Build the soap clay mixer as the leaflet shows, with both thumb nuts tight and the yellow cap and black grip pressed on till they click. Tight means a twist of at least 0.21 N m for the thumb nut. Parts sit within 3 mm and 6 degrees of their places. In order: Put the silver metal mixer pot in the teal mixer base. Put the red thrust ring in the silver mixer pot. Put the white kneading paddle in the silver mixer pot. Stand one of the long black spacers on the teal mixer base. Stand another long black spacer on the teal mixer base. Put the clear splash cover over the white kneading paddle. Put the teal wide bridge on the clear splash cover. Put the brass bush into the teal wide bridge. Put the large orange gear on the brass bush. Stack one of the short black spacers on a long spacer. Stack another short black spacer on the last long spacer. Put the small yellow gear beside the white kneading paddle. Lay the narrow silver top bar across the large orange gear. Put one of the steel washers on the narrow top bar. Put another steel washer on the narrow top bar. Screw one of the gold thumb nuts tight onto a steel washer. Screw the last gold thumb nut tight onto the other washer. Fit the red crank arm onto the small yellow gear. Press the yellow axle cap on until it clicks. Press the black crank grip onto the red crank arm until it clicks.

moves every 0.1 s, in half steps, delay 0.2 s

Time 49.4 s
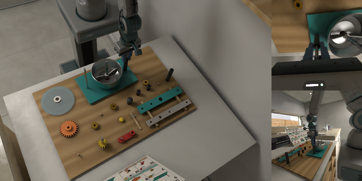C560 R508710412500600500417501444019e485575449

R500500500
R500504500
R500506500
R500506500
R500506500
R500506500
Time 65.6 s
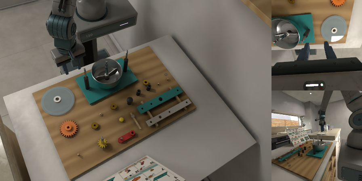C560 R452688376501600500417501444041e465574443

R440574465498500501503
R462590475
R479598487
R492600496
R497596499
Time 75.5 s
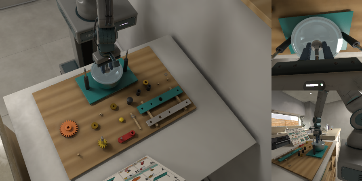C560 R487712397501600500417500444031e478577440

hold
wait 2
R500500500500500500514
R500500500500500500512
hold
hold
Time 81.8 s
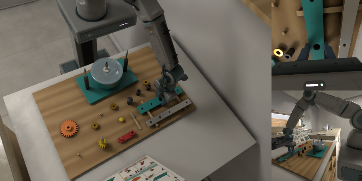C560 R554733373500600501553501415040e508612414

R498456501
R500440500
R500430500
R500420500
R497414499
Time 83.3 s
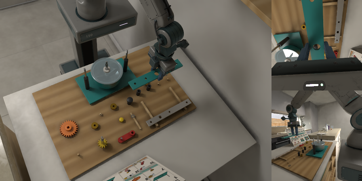C560 R538686379500600500554500416040e486582435

R418498529
R418498532
R418498532500498500500
R419498530
R418498529
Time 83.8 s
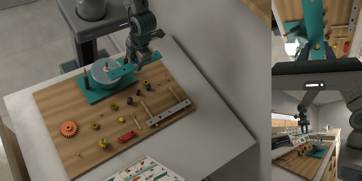C560 R516684387500600501555500416040e475574446

R420500528
R423502528501498502500
R431504527
R454516517
R477528508500500500500
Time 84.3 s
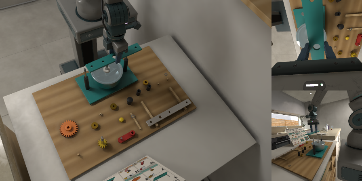C560 R494684395500600501556500417040e467569457

R492528503
R497518499
hold
hold
hold
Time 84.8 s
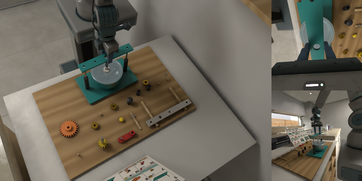C560 R488690397500600501556501417040e466569456

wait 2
R500500500
R501502502
R501504502
R500506500
R500506500
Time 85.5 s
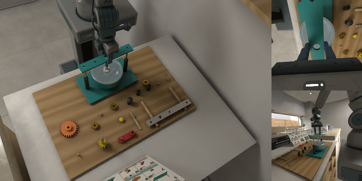C560 R488691397500600501556501417040e466569456

R500506500
R501506502
R500508500
R500508500
R500506500
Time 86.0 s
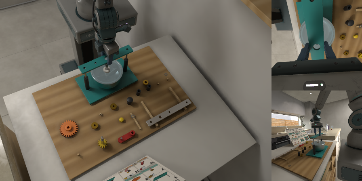C560 R488693397500600501556501417040e466570454

R500506500
R500506500
R500506500
R500506500
R500506500
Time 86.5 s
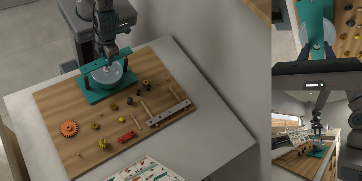C560 R488695397500600501556501417040e467570452

R500506500
hold
hold
hold
R500502500
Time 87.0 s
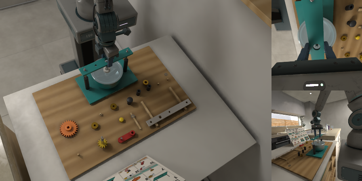C560 R488697397500600501556501417040e467571451

R500504500
R500510500
R500498500
hold
hold
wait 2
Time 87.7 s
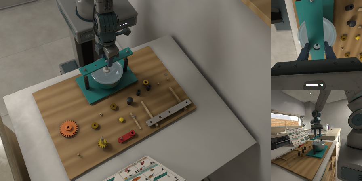C560 R488697397500600501556501417040e467571451

hold
R497500499
R497500499500502500500
hold
R500498500
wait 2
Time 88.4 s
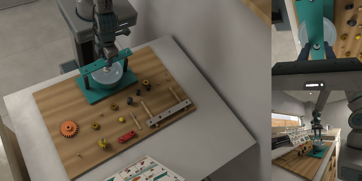C560 R488697397500600501556501417040e467571451

hold
R500500500
R500504500
R500508500
R500510500
R500510500
R500510500
R500510500
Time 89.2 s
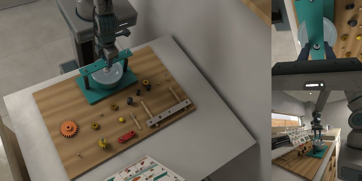C560 R488698397500600501556501417040e467572449

R500510500
R500510500
R500510500
R500510500
R500510500
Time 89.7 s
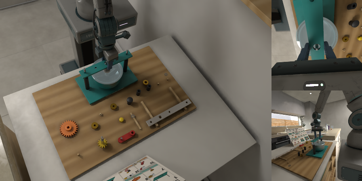C560 R488702397500600501556501417040e468573446

R500510500
R500510500
R500508500
R500508500
R500510500
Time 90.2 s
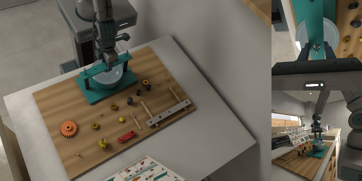C560 R488705397500600501556501417040e468574444

R500510500
R500510500
R500510500
R500508500
R500506500
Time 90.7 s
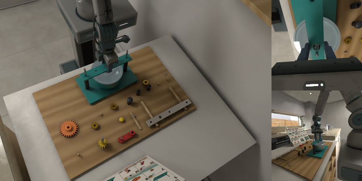C560 R488708397500600501556501417040e469575441

R500506500
hold
hold
R500502500
R500502500500500500514
R500502500500500500512
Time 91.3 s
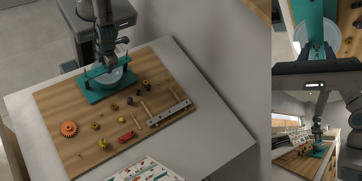C560 R488709397500600501556501417040e469576440

hold
hold
hold
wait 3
R500490500
R500480500
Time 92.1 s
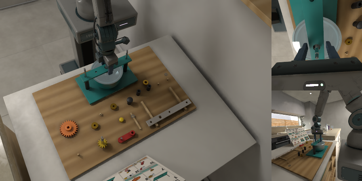C560 R488709397500600501556501417052e469576440

R501464502
R501446502
R500426500
R503416501500504500500
R519432499500514500500
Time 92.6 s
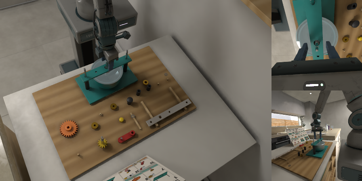C560 R488700397500600501556500417052e468573446

R532460498500526500503
R540486495503532501500
R542498494500536500494
R541502496500536500500
R541502496500534500493
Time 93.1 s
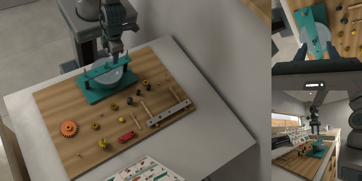C560 R495687397500600501538501408055e467569457

R541502496500534500500
R543502495500534500500
R541504496500534500500
R541504496499536498500
R539504498499536498500
